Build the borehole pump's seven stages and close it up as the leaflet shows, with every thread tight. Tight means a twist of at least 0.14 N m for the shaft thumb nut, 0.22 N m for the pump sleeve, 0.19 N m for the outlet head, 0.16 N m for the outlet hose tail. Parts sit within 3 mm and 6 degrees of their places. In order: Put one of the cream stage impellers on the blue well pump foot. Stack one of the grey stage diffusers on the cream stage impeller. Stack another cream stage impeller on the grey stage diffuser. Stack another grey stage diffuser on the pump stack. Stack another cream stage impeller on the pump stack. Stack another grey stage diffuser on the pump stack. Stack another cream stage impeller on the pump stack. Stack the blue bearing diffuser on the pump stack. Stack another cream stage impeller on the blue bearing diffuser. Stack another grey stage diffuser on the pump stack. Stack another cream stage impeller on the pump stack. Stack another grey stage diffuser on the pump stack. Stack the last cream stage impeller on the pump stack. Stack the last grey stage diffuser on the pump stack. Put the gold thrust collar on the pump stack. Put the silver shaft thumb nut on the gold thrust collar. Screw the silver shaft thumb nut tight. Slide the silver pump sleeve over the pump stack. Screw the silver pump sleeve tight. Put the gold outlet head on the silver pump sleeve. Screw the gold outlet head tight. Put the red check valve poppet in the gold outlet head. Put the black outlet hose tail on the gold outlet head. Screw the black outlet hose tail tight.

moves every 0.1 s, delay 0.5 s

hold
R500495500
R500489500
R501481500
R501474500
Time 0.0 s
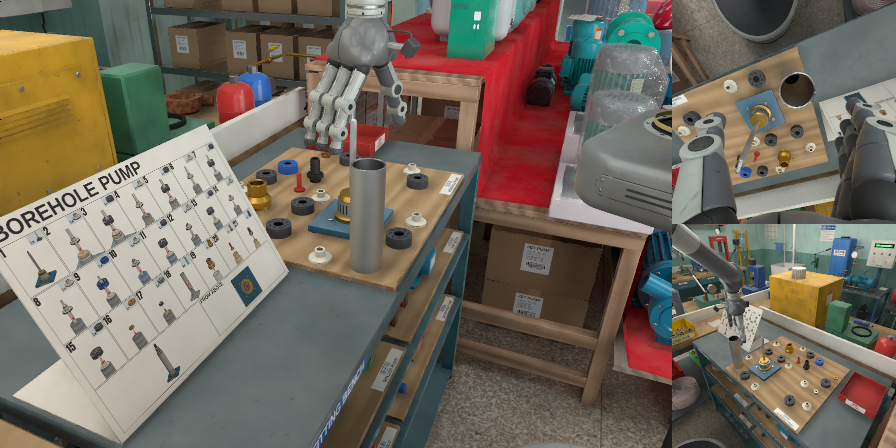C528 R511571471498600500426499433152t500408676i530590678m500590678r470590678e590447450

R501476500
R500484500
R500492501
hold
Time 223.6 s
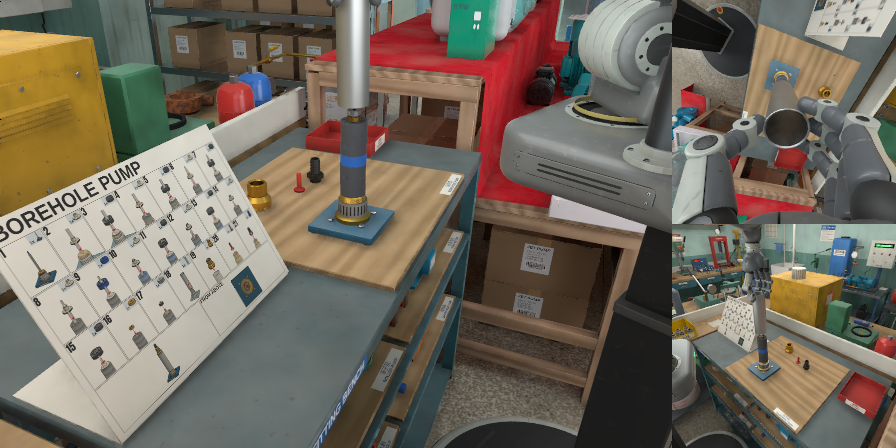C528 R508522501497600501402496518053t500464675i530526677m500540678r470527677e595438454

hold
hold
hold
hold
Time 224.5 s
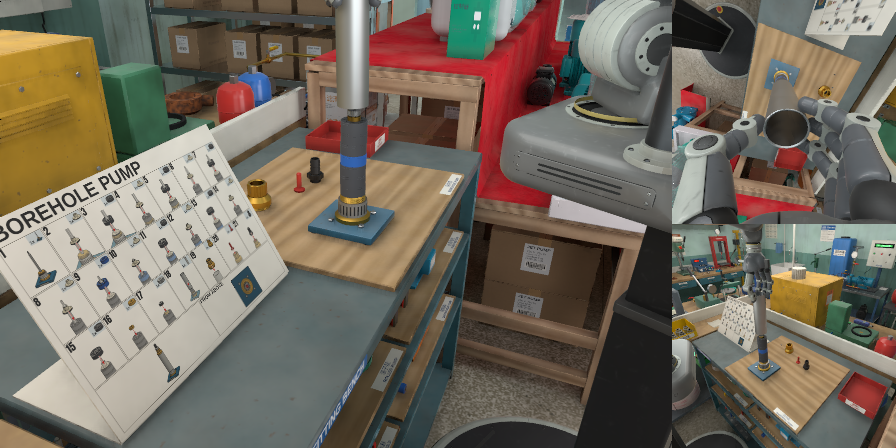C528 R508522502497600501402497518053t500464675i530526676m500540678r470527677e595438454

R500507500
R500503500
R501500500
hold
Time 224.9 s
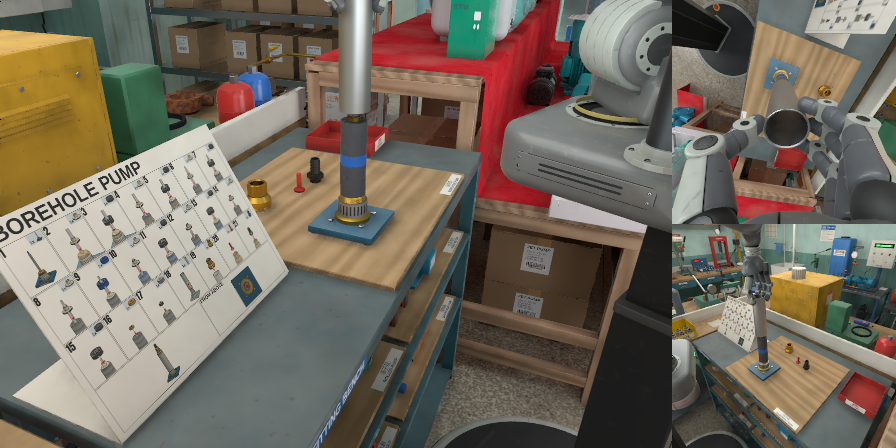C528 R509525502495600502402495518053t500464675i530526676m500540678r470527677e597438454

hold
hold
hold
hold
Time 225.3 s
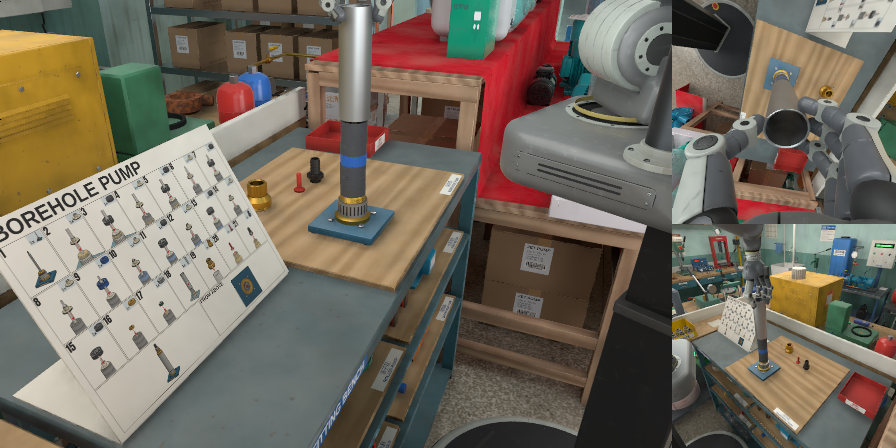C528 R509528502495600502402495518053t500464675i530526676m500540678r470527677e597438454

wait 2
R500499500
R500501500
R500504500
R500505500
R501502500500500501500
R501499499
hold
R500498500
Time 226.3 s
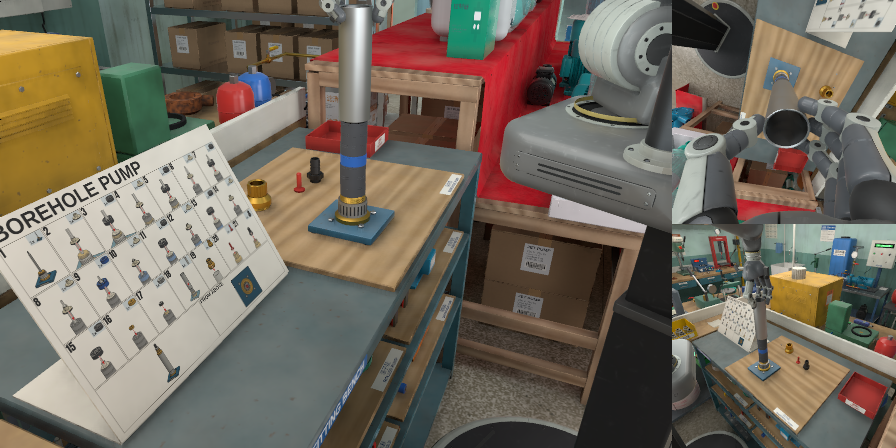C528 R509529502495600502402495518053t500464675i530526676m500540678r470527677e596438454

R500499500
R500503500
R500507500
R500512500
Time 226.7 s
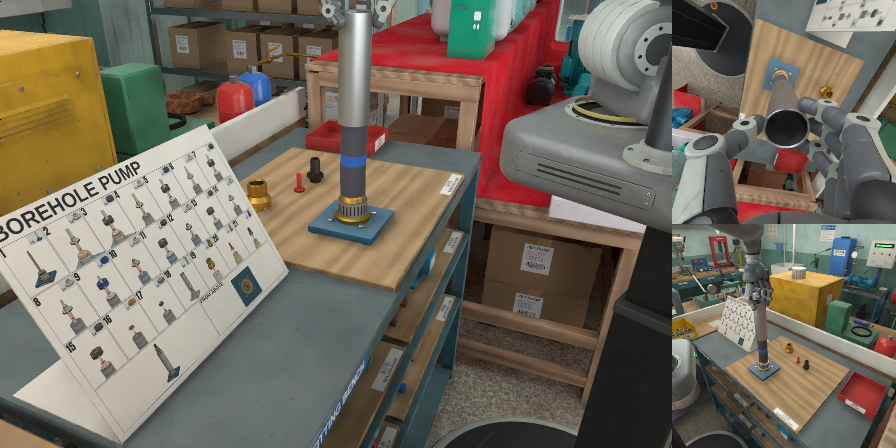C528 R510530502494600502402494518053t500464675i530526676m500540678r470527677e597438454

R500517500
R501525499
R501533499501500500500
R501536500
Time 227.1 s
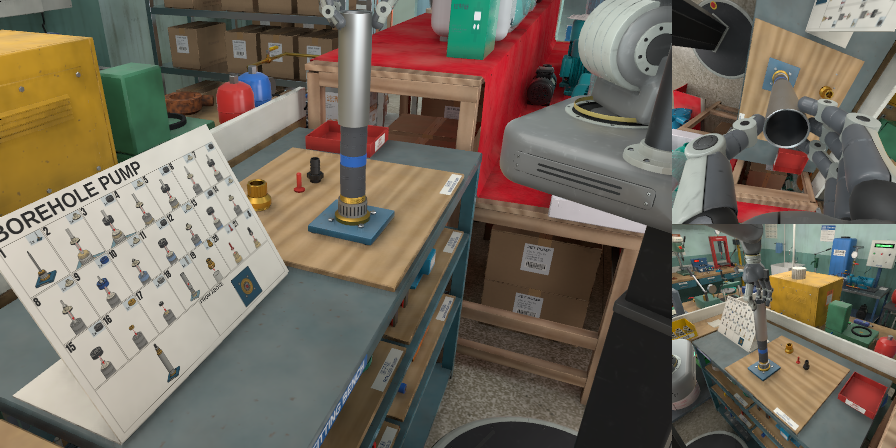C528 R509531502494600502402494518053t500464675i530526676m500540678r470527677e596438454

R500535500e480503496
R500535500e478504496
R500534499
R501527500
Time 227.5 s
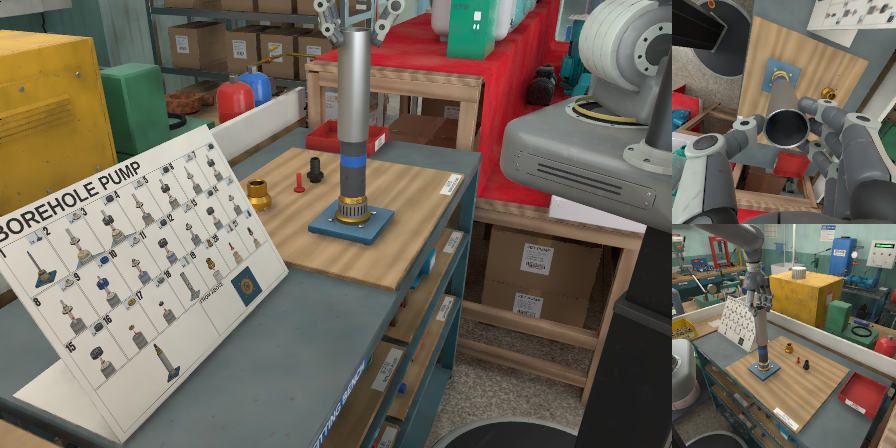C528 R509540502495600502402494518053t500464675i530526676m500540678r470527677e593438454

R501520500
R501512500
R501508500
R500506500
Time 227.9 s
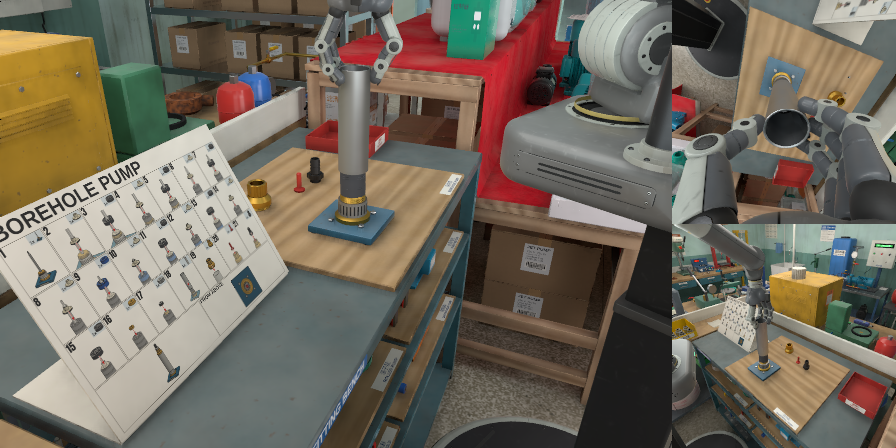C528 R509557502495600503402495518053t500464675i530526676m500540678r470527677e584440452

R501505500
Ri500493498m500479495r500493498
hold
hold
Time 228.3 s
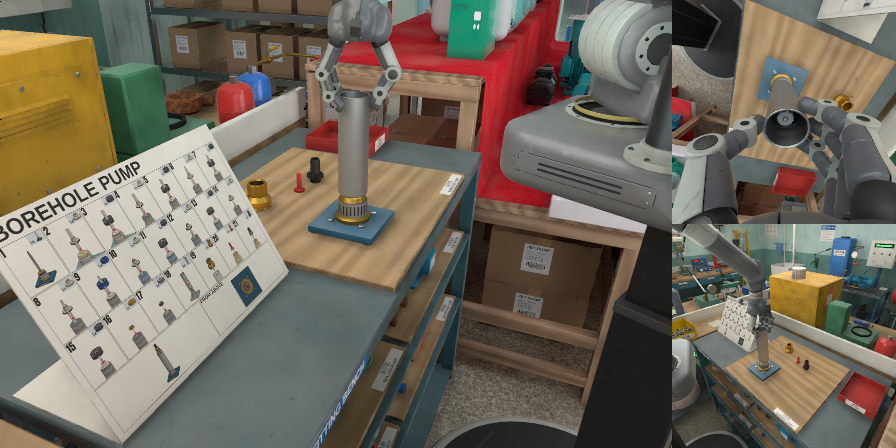C528 R509567502495600503402495518053t500464675i530526676m500540678r470527677e577442453

R500501500500514500500t500518496i500494499m500482497r500495499
R500501499500530500500t500516497i500495499m500484497r500496499
R500501498500539500500t500514497i500496499m500483496r500497499
R500501498500544500500t500513497i500497499
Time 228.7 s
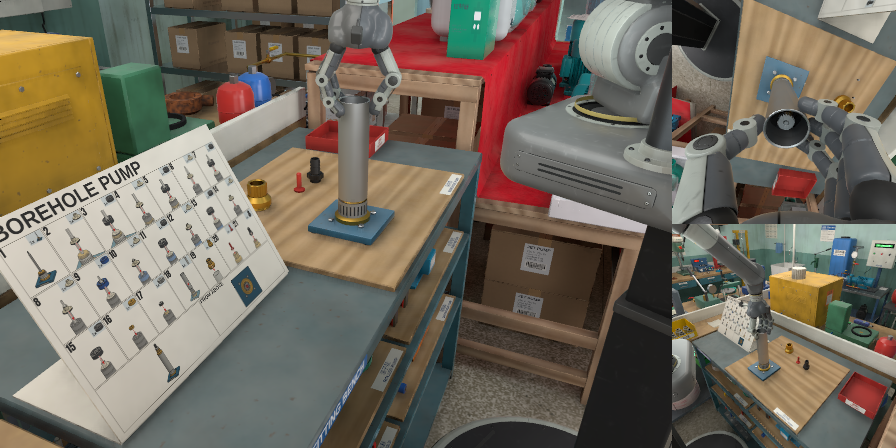C528 R509569502495600503402494518053t500464675i530526676m500540678r470527677e576442453

R500501498500547500500e491504488
R499501498500549500500t500512498m500484497
R499501497500550500500t500511498i500497499r500498500
R499501498500552500500
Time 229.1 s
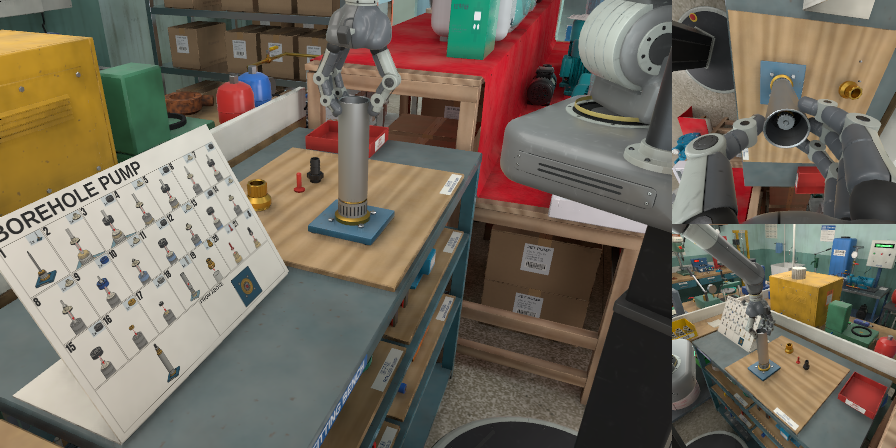C528 R509569501496600504408494539054t500464675i530526677m500541678r470527677e576442452

R498501498500554500500e483508482
R498501498500555500500
R497501498500556500500
R497501499500556500500t500510498r500497499
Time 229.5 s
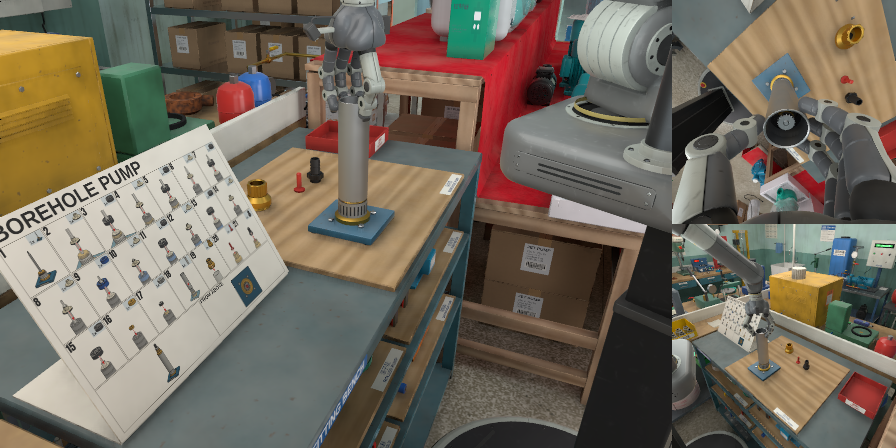C528 R509569501500600506464495593054t500464676i530527677m500541678r470527677e572443447

R497500499500556500500
R497500499500557500500e476519475
R498500500500557500500
R498500500500556500500
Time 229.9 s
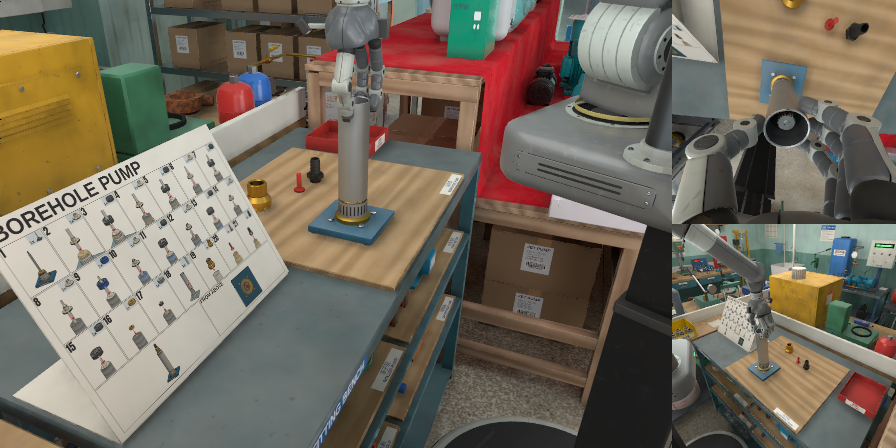C528 R509569500504600504544495589054t500464676i530527677m500541678r470528678e566446440

R498500500500553500500
R498500500500544500500
R498501500500531500500t500507499i500498500m500489498r500498500
R497501499500515500500t500502500i500499500m500497500r500499500
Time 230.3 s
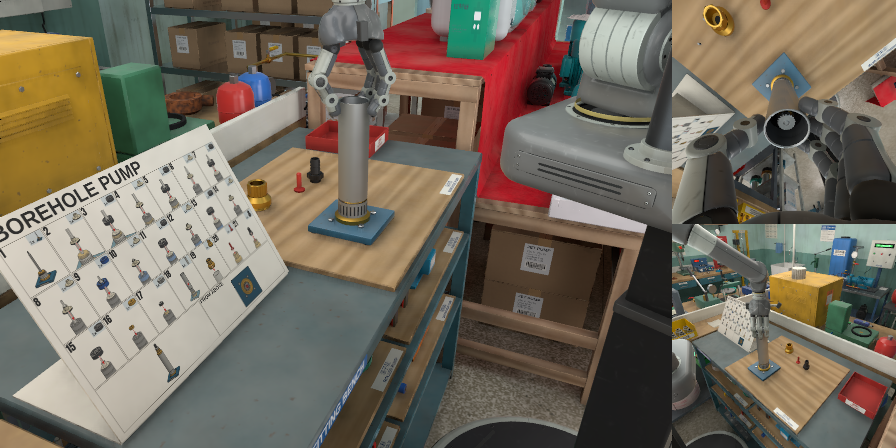C528 R508569500506600500594495534054t500464676i530527677m500541678r470528678e556453431

R497501499t500499500i500501500m500501500r500501500
Rt500497500i500502500m500502500r500502500
Rt500496500i500503500m500503500r500504500
Rt500494500i500507500m500504500r500507500
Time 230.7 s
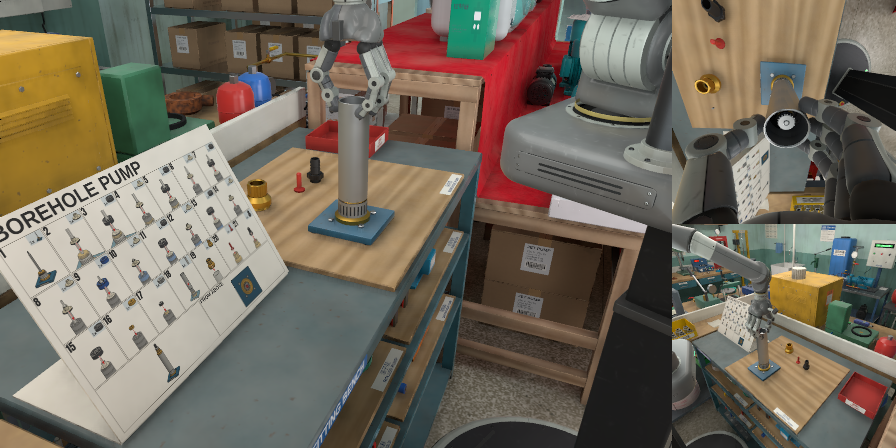C528 R508569501504600496588495453054t500464676i530527677m500541678r470528678e547462422

R499501499500496500500t500490500i500517500m500510499r500516500
R500500499500484500500i500518500m500508499
R500500500500470500500i500511501m500503500
R500500501500457500500i500503501m500497500
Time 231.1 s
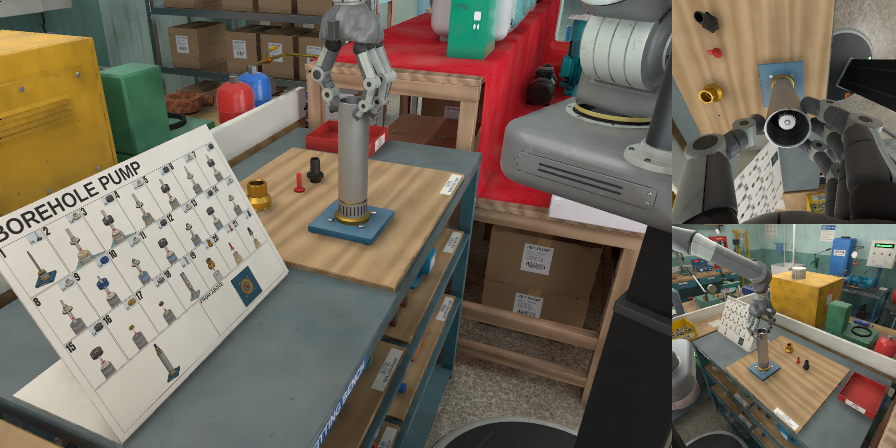C528 R507570501504600496585494447059t500462676i530530677m500544679r470530678e545464421

R501499501500449500500i500499500m500494500
R500499500500447501500i500498500
R501499500500447501500
R501499499500447500500
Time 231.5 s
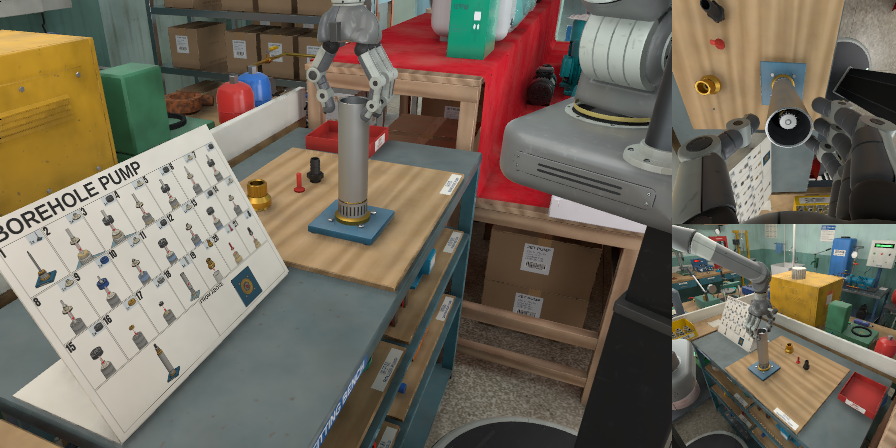C528 R507570500505600496593494463076t500453676i530547677m500553678r470544678e546463422

R501499500500447500500
R501499500500447500500
R501499500500448500500
R500499500500447500500
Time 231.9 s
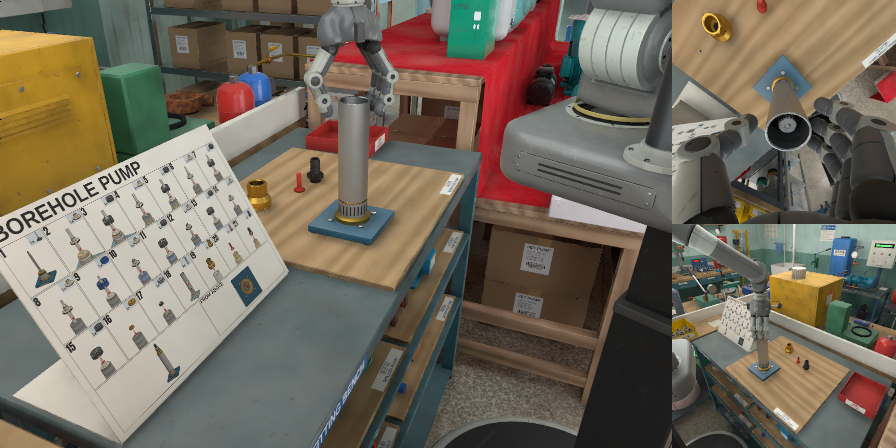C528 R507570501505600501592495539073t500452676i530547678m500547678r470546678e555454431

R500500500499447500500
R501500499499448500500
R501500500500450500500
R501499499500451500500e507497508
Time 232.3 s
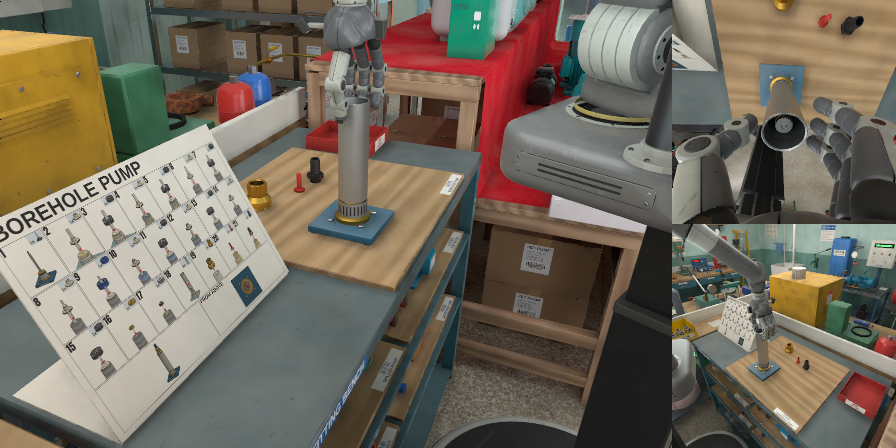C528 R508570501503600504533495594072t500452676i530547678m500547678r470546678e564447440

R501499499499451500500
R500499500499452500500
R501500501500452500500
R501500500500452500500
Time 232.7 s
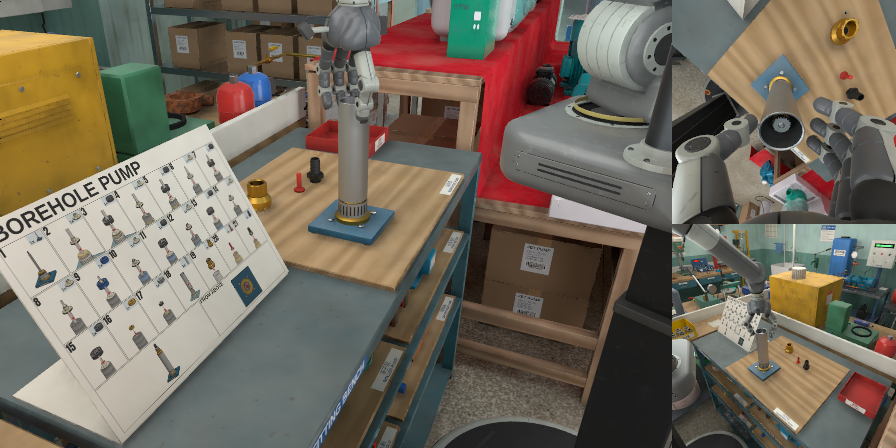C528 R508570502499600505454495589072t500452676i530547678m500547678r470546678e570444448

R501499499500452500500
R500499499500452500500
R500500500500452499500
R501500500500451499500e499501503
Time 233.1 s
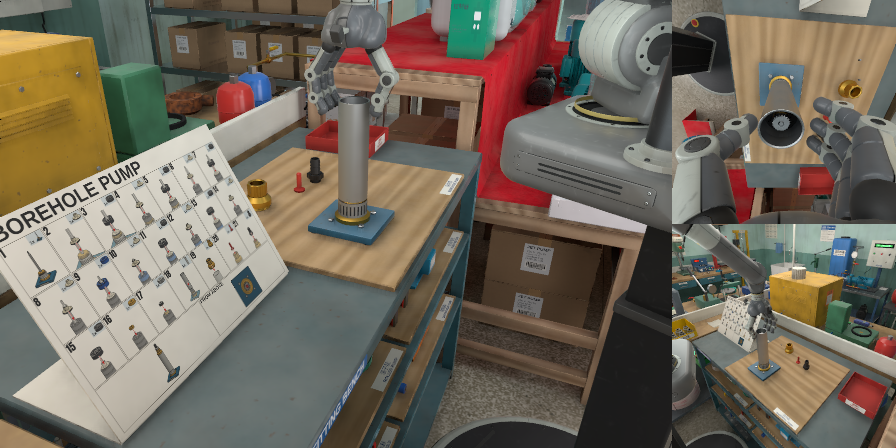C528 R508569502496600503406496533072t500452676i530547678m500547678r470546678e574443452

R501500500500451500500
R500500499500452500500
R501500500500452500500
R501500500500452499500t500503500i500497500m500497500r500497500
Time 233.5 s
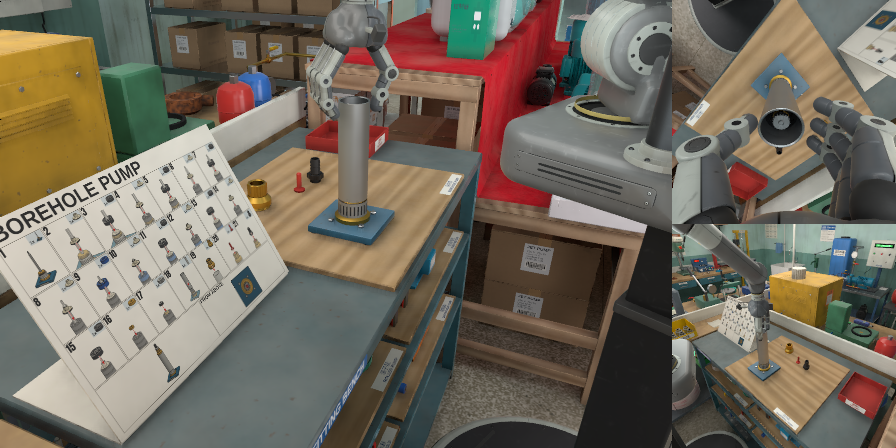C528 R507569501496600500409496460072t500452676i530547678m500547678r470546678e576442456

R500500500500459499500t500512500i500488500m500488500r500488500
R500500500500468500500i500488500m500488500
R500500500500482500500t500512500i500488500m500488500r500488500
Rt500498500i500488500m500498500r500488500
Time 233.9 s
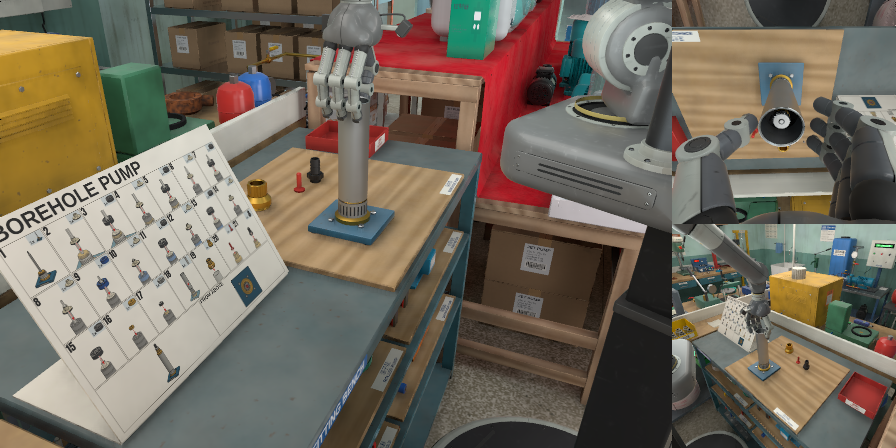C528 R507569500497600497461496408072t500452676i530547678m500547678r470546678e576443458

R500500499i500488500m500500499r500489500
R500500499500500500500t500506499i500501500m500497499r500501500
Rt500513497i500503499m500495499r500503499
R500500500500502500500t500517496i500501498m500493499r500501498
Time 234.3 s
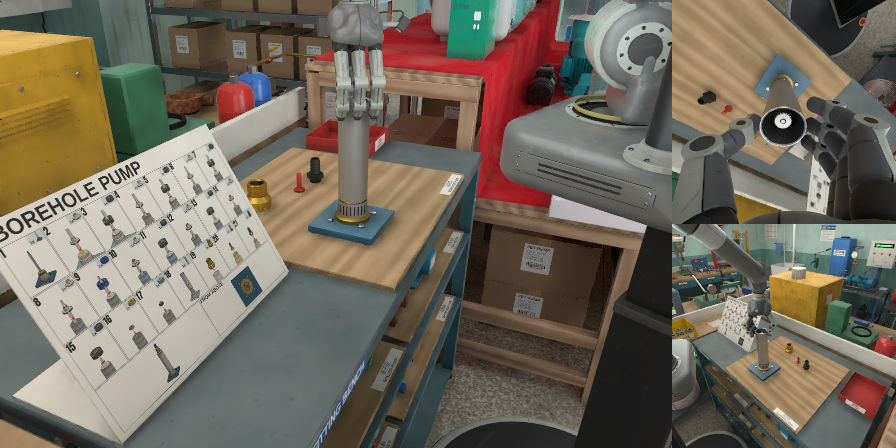C528 R508569500500600496517497402056t500459676i530536678m500538678r470536678e576443460

R500500500500513500500t500515497r500498499
R500500499500526500500m500491499
R500499498500538500500i500499500
R500499498500546500500m500490498e499499492
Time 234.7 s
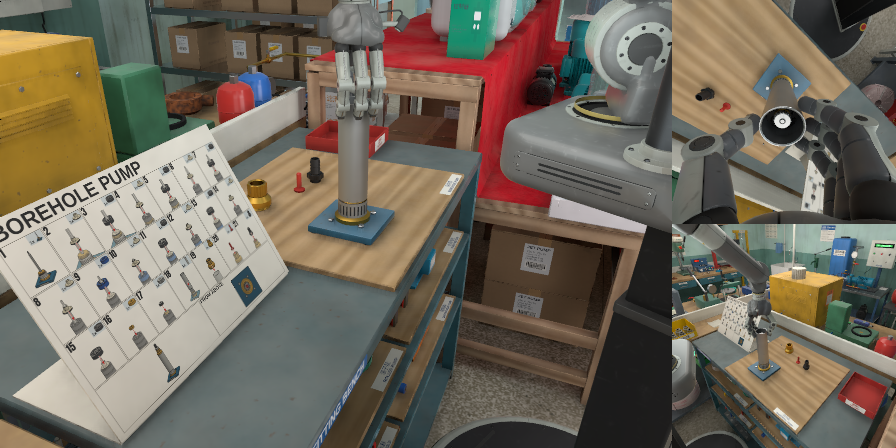C528 R508569500500600497519497402057t500458676i530528678m500537678r470528678e576443460

R500500498500549500500
R499499497501549500500
R499499498501550500500
R499500498500550500500
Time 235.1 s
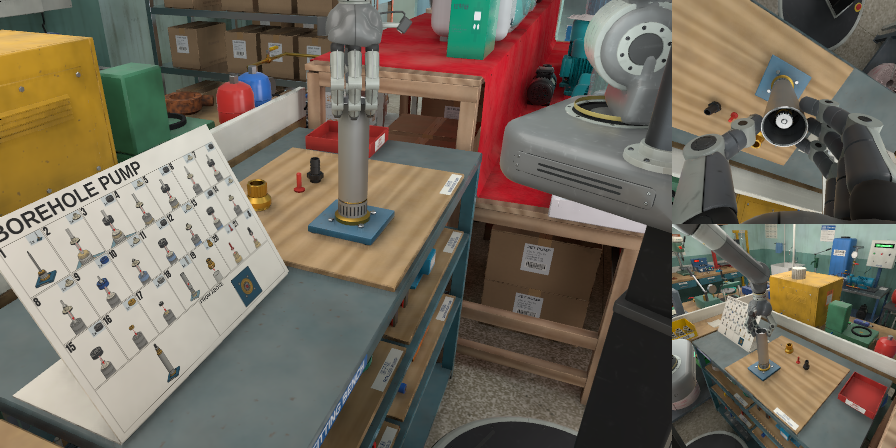C528 R507569501499600497492496400055t500461676i530528676m500538678r470527677e576443460

R499500497500549500500t500514497
R498499498500550500500m500491499
R498499498500550500500e497501490
R498499498500549500500
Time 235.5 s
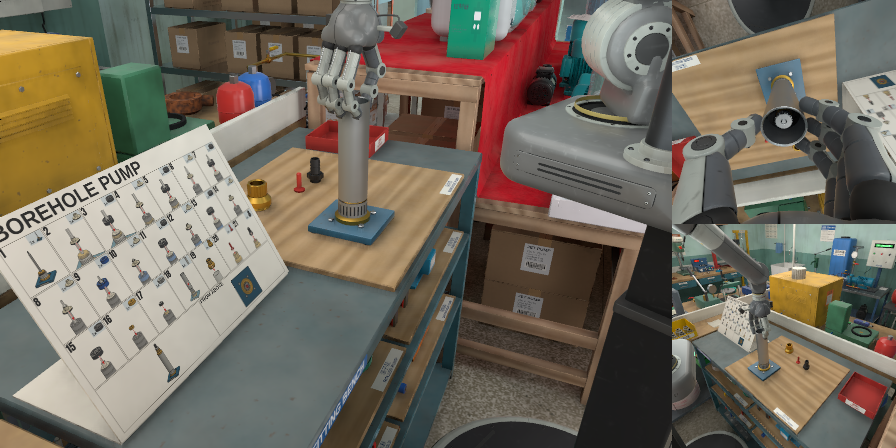C528 R508569502497600498427497432055t500460676i530528676m500538678r470527677e575443457

R498499498500549500500
R497500499500550500500
R497500499500550500500m500490498
R497500500500550500500t500513497e493502488
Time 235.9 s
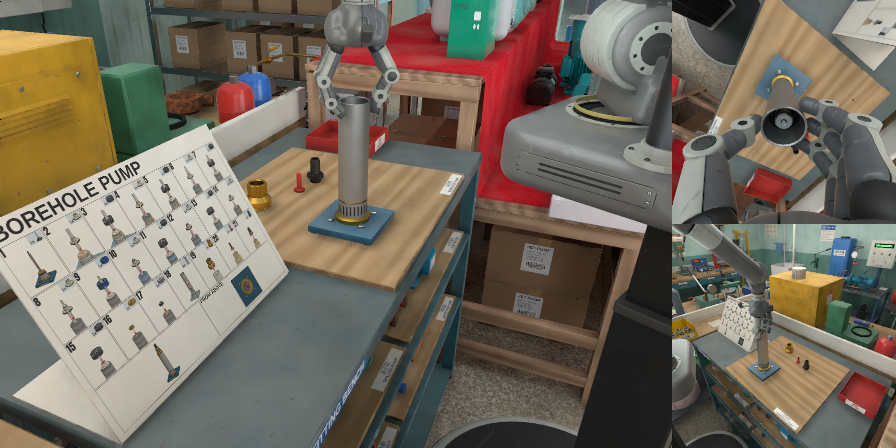C528 R508569502497600501400497501055t500460676i530528676m500538678r470527677e575443455

R497500500500551500500
R497500500501552500500
R498500501501553500500
R498499501500554500500e488506484
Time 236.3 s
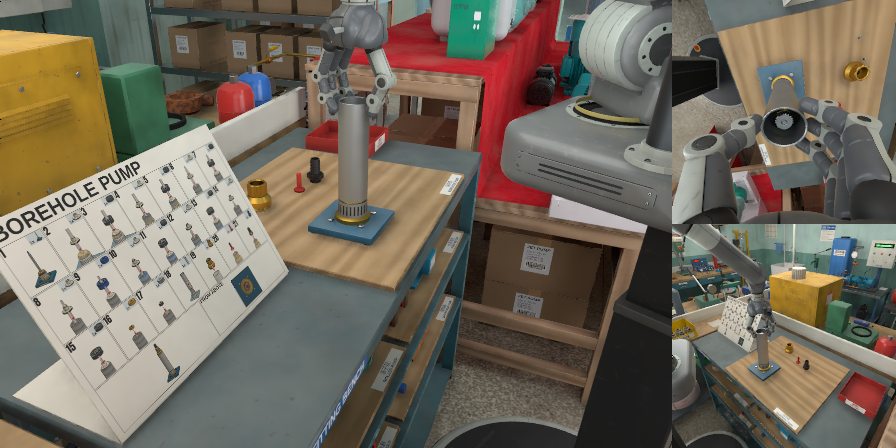C528 R509569502499600503428497570055t500461676i530527676m500539678r470527677e573443451

R499500501500555501500
R499500501500555501500
R499499501500555500500e482511479
R500500501500554500500
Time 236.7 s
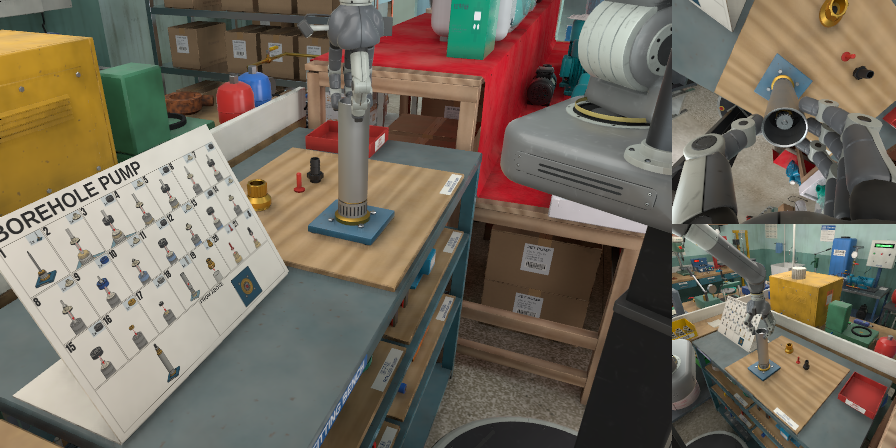C528 R509569501501600503498497600055t500461676i530527676m500539678r470527677e570445446

R500500501500554500500
R501499501500554500500i500498500m500487498
R501499500500553500500
R501500500500547500500
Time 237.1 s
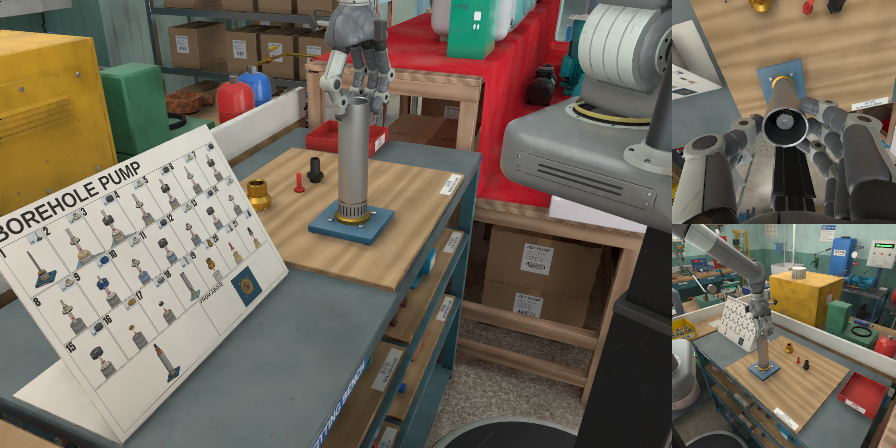C528 R509570500503600501573497568055t500462676i530528677m500539678r470527677e565447439

R501500500500537500500t500511498m500488499
R501500499500523500500t500505499i500499500m500494499
R502500499t500499500i500501500m500501500
Rt500499500i500502500m500502500r500502500
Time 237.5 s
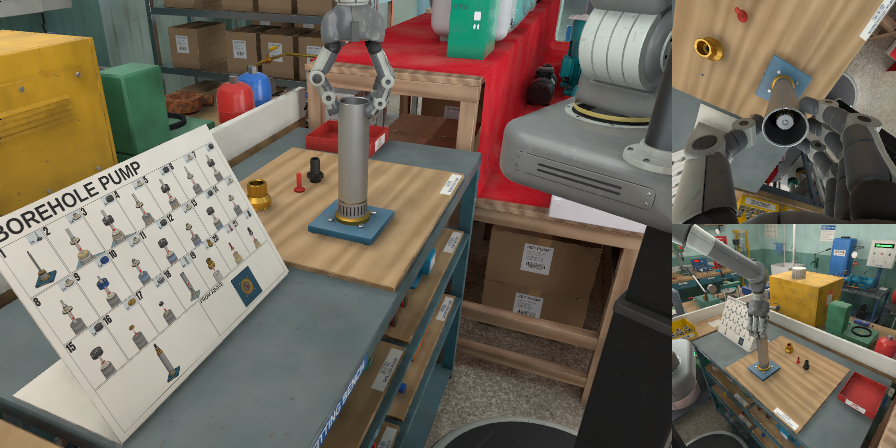C528 R508570500503600499600497491054t500462676i530528677m500540678r470527677e556454429

Rt500498500i500504500m500503500r500503500
Rt500497500i500505500m500504500r500505500
Rt500492500i500514501m500509500r500514501
Rt500490500i500515501m500507500r500515501
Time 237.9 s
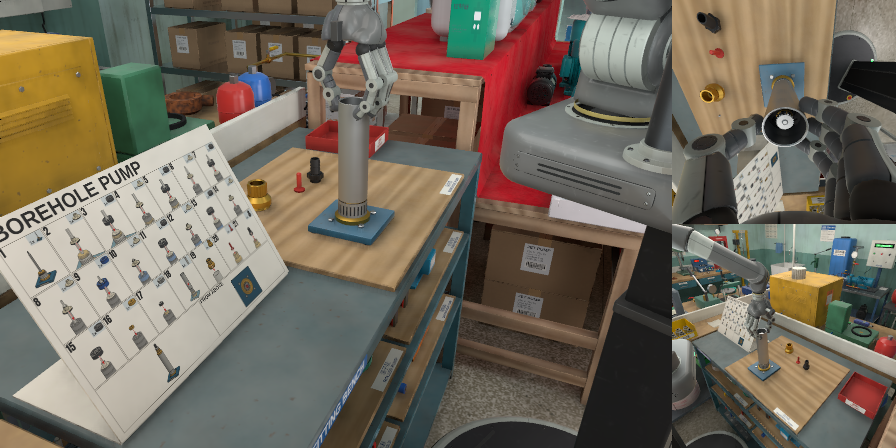C528 R508570500503600498584497446055t500461676i530527677m500539678r470527677e549461421

Rt500493500m500502500r500512501
Rt500498500r500507500
hold
Rt500501500
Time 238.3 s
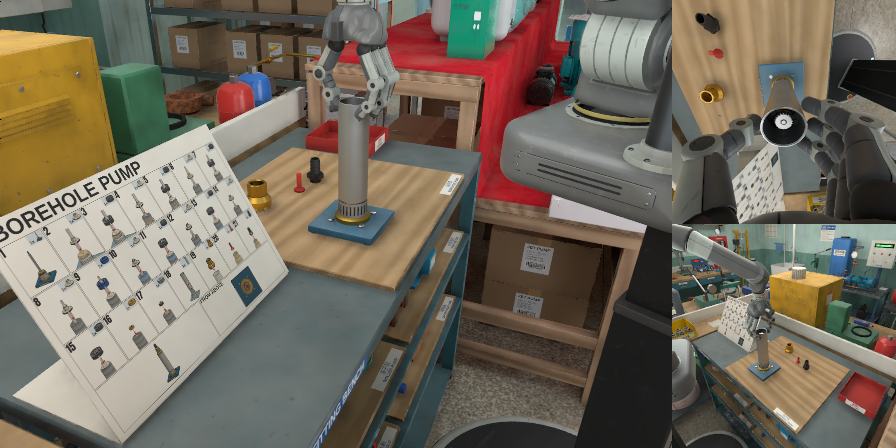C528 R508570500502600498585497447063t500457676i530532677m500543678r470531677e549461421

R500499500500492500500i500501500
R500500500500478500500
R500500501500464500500
R501500501500453500500
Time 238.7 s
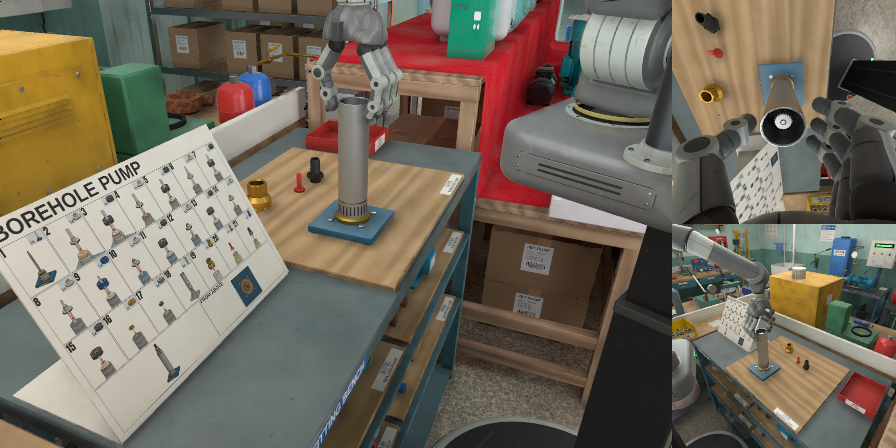C528 R508570500502600498585497447074t500450676i530545678m500547678r470545678e549461421

R500499501500448500500
R500499501500447500500
R500499500500446500500
R500500500500446500500
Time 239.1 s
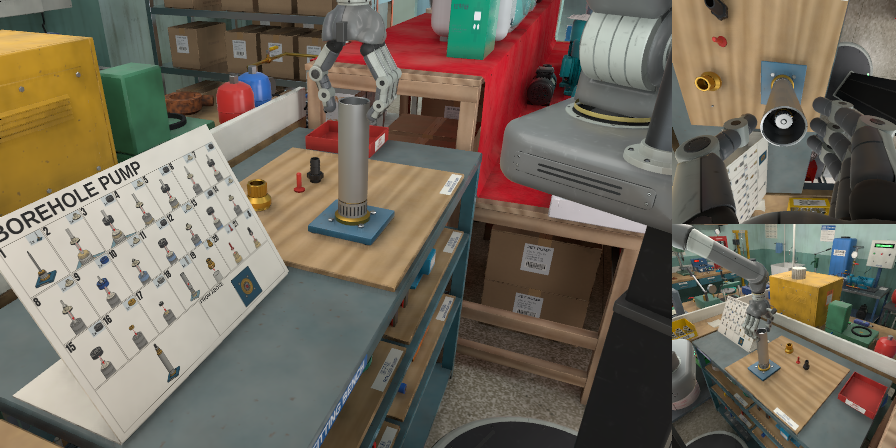C528 R509570500503600498595497468073t500451676i530546678m500547678r470546678e551459423

R500500500500447500500
R500500500500447500500
R500500500500447500500e511494515
R500499500500447500500
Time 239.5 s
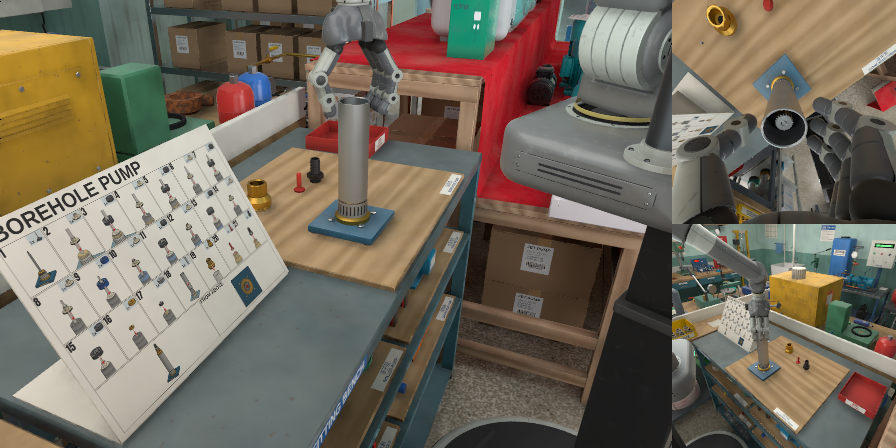C528 R509570501504600501589496546073t500451676i530546678m500547678r470547678e560451434

R500499500499447500500
R500500500499449500500
R499500500500450500500
R499500500500451500500
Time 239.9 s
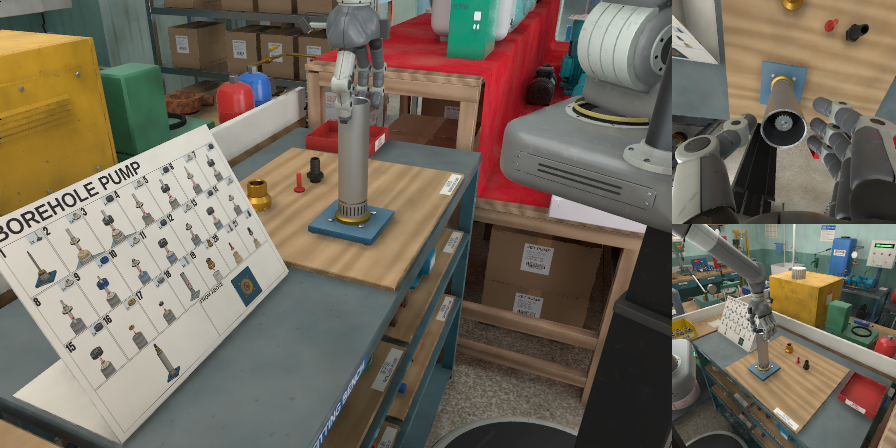C528 R509570501502600503525496597073t500451676i530546678m500547678r470547678e567446443

R500499500500451500500
R500500500500451500500e504499505
R500500500500451500500
R500500499500452500500
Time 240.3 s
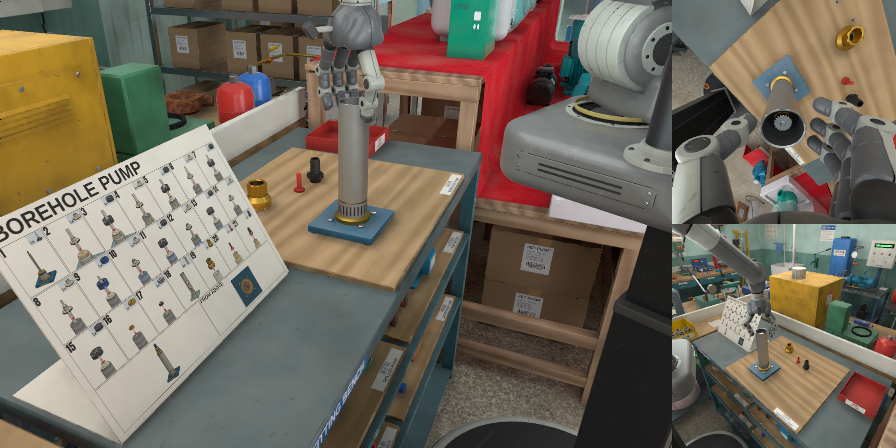C528 R509570502499600503447497585073t500451676i530546678m500547678r470547678e571444449

R500499500500452500500
R501500501500451500500
R501500500500451500500
R500500499500452500500
